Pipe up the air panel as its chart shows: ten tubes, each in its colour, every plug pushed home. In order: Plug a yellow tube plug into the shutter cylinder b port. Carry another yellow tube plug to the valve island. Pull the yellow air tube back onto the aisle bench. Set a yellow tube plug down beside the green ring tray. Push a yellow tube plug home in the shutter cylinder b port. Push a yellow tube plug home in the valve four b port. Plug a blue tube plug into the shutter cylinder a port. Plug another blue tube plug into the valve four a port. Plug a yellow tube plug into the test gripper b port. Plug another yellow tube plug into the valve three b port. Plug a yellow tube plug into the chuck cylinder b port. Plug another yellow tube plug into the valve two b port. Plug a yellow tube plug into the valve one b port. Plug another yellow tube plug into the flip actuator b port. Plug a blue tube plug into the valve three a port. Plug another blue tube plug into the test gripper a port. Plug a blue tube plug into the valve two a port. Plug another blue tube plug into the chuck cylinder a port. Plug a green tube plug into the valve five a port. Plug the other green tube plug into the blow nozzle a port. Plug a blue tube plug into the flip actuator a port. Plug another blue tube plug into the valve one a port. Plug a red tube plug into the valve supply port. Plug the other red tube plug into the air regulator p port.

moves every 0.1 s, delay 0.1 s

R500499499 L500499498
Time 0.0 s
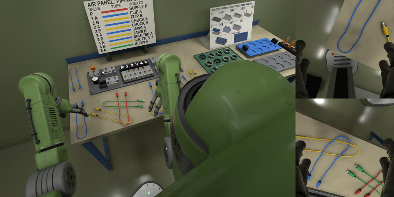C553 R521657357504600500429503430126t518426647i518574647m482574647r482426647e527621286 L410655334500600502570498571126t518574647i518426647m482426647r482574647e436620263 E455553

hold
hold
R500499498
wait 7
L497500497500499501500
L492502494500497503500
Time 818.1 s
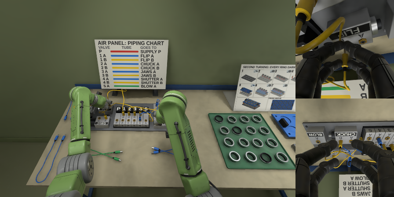C546 R521647352503592540400503502022t519481647i518519646m482520647r482481646e543632265 L435670398517583553407495537000t518504648i518492648m482489647r482512647e442633292 E500546

L501504499
L501504499
L500503499
L500503499
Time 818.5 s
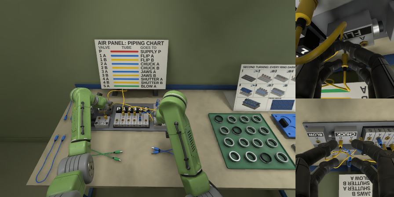C546 R521647352503592540400503502022t519481647i518519646m482520647r482481646e543632265 L435672398517583553407495538000t518504648i518492648m482489647r482512647e442633292 E500546

L500502499
L501502498
hold
hold
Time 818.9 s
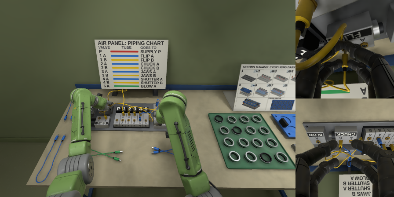C546 R521647352503592540400503502022t519481647i518519646m482520647r482481646e543632265 L435673398517583554407495537000t518504648i518493648m482489647r482512647e442634292 E500546

hold
L500501499500502500500
L500501499500503500500
L499501499500505500500
L499501500500507500500
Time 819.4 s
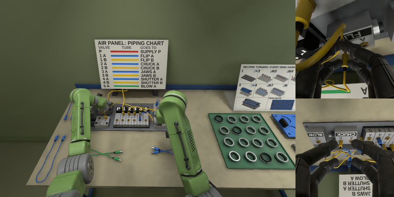C546 R521647352503592540400503502022t519481647i518519646m482520647r482481646e543632265 L435673398518582554408495539000t518504648i518493648m482489647r482512647e442633292 E500546

L498501500500508500500
L498501500500507500500
L499501500500507500500
L499501500500508500500
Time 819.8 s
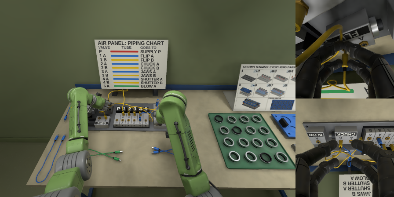C546 R521647352503592540400503502022t519481647i518519646m482520647r482481646e543632265 L435673399524582552413495548000t518504647i518492648m482489647r482512647e440632294 E500546

L499501500500508500500
L499501499500508500500
L498501499500507501500
L498501500500507501500
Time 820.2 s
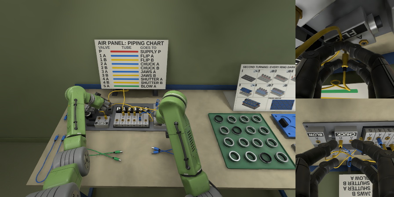C546 R521647352503592540400503502022t519481647i518519646m482520647r482481646e543632265 L434673400529582549418495558000t518504647i518492648m482489647r482512647e438630296 E500546

L499501500500508500500
L499501499499508500500
L499502500500507500500
L499502500500507500500
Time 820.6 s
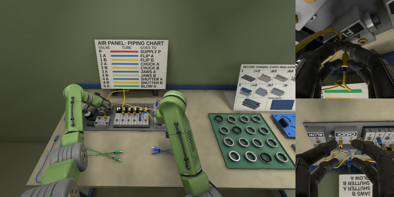C546 R521647352503592540400503502022t519481647i518519646m482520647r482481646e543632265 L434673401534583545426495567000t518504647i518492648m482489647r482512647e436626300 E500546

L499503500500507500500
L499504500500506500500
L499504499500504501500
L500505499499503501500
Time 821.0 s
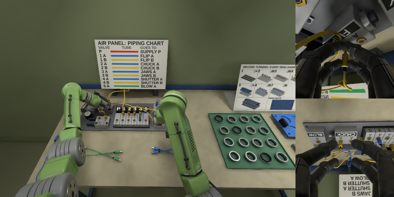C546 R521647352503592540400503502022t519481647i518519646m482520647r482481646e543632265 L433673402538582542431495573000t518504647i518492648m482489647r482512647e434624302 E500546

L500505499
hold
L500505499500500500500
hold
hold
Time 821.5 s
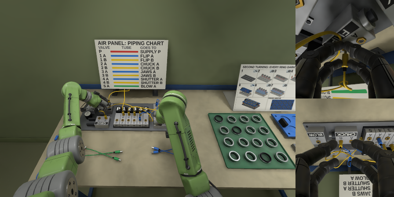C546 R521647353503592540400503502022t519481647i518519646m482520647r482481646e543632266 L433673402539583541433495574000t518503647i518492648m482489647r482512647e434623303 E500546

L499503498
L499501498
L498500498
L498499497
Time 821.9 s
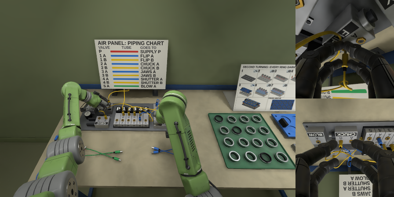C546 R521647352503592540400503502022t519481647i518519646m482520647r482481646e543632265 L433673401539583541433495574000t518503647i518492648m482489647r482512647e434623303 E500546

hold
hold
hold
hold
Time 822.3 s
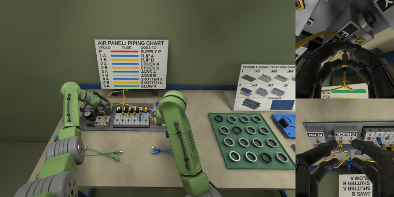C546 R521647352503592540400503502022t519481647i518519646m482520647r482481646e543631265 L433673401539583541433495574000t518503647i518492648m482489647r482512647e434623302 E500546

L500499499499500501500
hold
L501499498498499502500
L501499498497499503500
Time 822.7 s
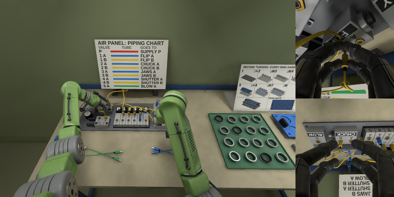C546 R521647352503592540400503502022t519481647i518519646m482520647r482481646e543631265 L432673401538584540433495574000t518503647i518492648m482489647r482512647e434623302 E500546

L501499499496499503500
L501499499496499503500
L501499499497499503500
L501500499497500503500
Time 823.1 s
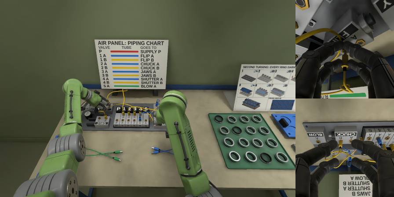C546 R521647352503592540400503502022t519481647i518519646m482520647r482481646e543632265 L432672400534587536432496573000t518503647i518492648m482489647r482512647e435621304 E500546

L500500499497500503500
L500500499496499503500
L501501499496499503500
L502501499497499503500
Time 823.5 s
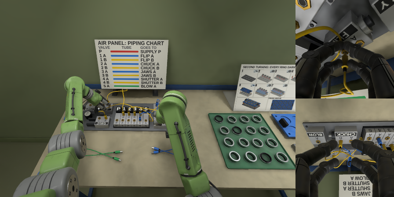C546 R521647352503592540400503502022t519481647i518519646m482520647r482481646e543632265 L432672400530590532432497573000t518503647i518492648m482490647r482512647e435619306 E500546

L501501498498500503500
L501501498498500502500
L501501499
hold
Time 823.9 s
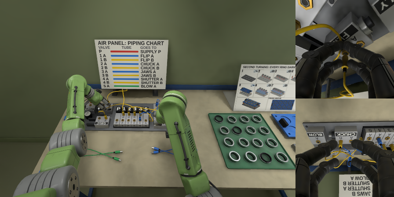C546 R521647352503592540400503502022t519481647i518519646m482520647r482481646e543632265 L432672400527592529432497573000t518503647i518492648m482490647r482512646e436618307 E500546

hold
L501500499
Lt500493497
Lt500498498i500507497m500505498r500495498
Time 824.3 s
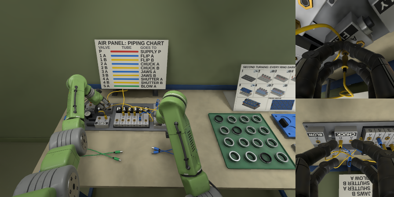C546 R521647352503592540400503502022t519481647i518519646m482520647r482481646e543632265 L432672400527592529432497573000t518503647i518492648m482490647r482512646e436618308 E500546

Lt500506499i500498498m500499499r500500499
Lt500511499i500493499m500495500r500503500
Lt500510500i500492500m500494500r500504501
Li500493500
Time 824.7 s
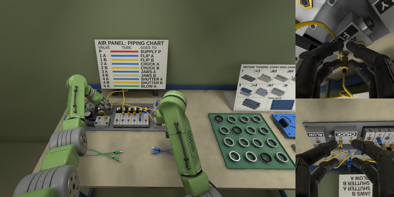C546 R521647352503592540400503502022t519481647i518519646m482520647r482481646e543632265 L432673400527592529432497573007t518512646i518489646m482487646r482514646e436618308 E500546

Lm500498500r500502500
hold
hold
hold
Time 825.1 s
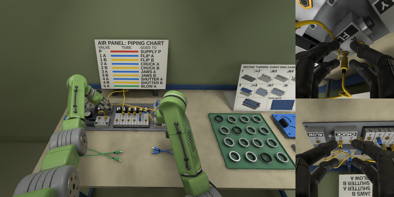C546 R521647352503592540400503502022t519481647i518519646m482520647r482481646e543632265 L432672400527592529432497573016t518516647i518484646m482484647r482516646e436618308 E500546

L501497499499499501500
L501496499498497502500
L501494499497495503500
L502494498495494504500
L503493499495493504500
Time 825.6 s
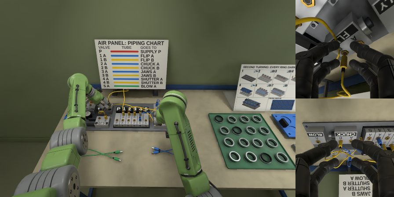C546 R521647352503592540400503502022t519481647i518519646m482520647r482481646e543632265 L432671400523594527428498569016t518516647i518484646m482484647r482516646e438616309 E500546

L503494499496494504500
L502495499496494503500
L502495499496495503500
L502494499496495503500
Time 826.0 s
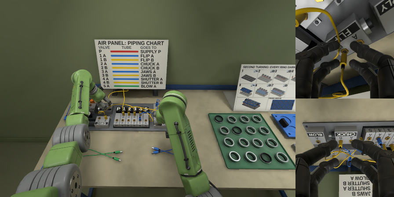C546 R521647352503592540400503502022t519481647i518519646m482520647r482481646e543632265 L433669400517596523423498563016t518516647i518484646m482484647r482516646e439614310 E500546

L502495498495494504500
L502495499496495503500
L502496499497496502500
hold
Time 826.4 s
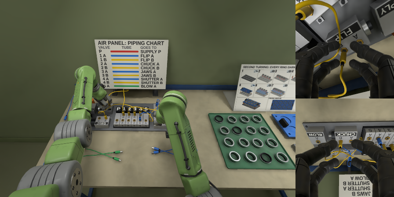C546 R521647352503592540400503502022t519481647i518519646m482520647r482481646e543631265 L433667399511598518418498557016t518516647i518484646m482484647r482516646e441611313 E500546

hold
L500499498
hold
hold
L502499500
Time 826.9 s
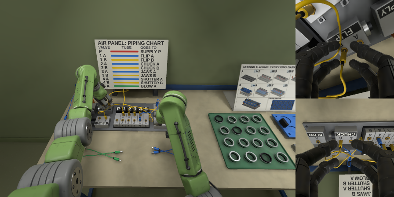C546 R521647352503592540400503502022t519481647i518519646m482520647r482481646e543632265 L433667399510598517417499556016t518516647i518484646m482484647r482516646e441610313 E500546

L504500500
L505500500
L504500500
L503499500
